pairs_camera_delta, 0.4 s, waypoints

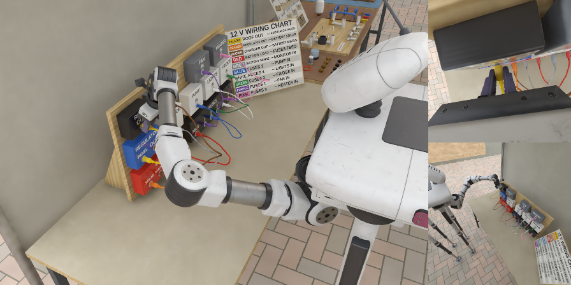R -221 -51 1289, -35 60 72, 46 -56 69, 16. Base. Camera 1051, -4 -79 -61

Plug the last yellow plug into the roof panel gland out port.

position x=-6 y=-1 z=+3 rotation rx=+0.4 ry=-0.3 rz=+0.4 grip=-16 | base forward=+0 left=+0 turn_left=+0.0
